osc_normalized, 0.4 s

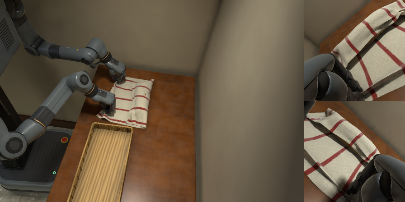R 503 -1 22, 0 0 -100, 100 4 0, 0, tips 17 35 124, 24 49 124, 6 49 126, -13 47 121. L 528 184 21, 0 0 -100, -100 8 0, 0, tips 17 -36 125, 24 -50 125, 6 -48 125, -13 -48 121. Base. Camera 673 -698 943, 4 64 -77, 100 4 8

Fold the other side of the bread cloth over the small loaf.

[0.047, 0.001, 0.148, 0.012, 0.006, 0.000, 1.00, 0.000, 0.000, 0.000, 0.000, 0.000, 0.000, 0.000, 0.000, 0.000, 0.000, 0.000, 0.000, 0.036, -0.009, 0.140, 0.013, 0.005, 0.000, 1.00, 0.000, 0.000, 0.000, 0.000, 0.000, 0.000, 0.000, 0.000, 0.000, 0.000, 0.000, 0.000, 0.000, 0.000, 0.000]
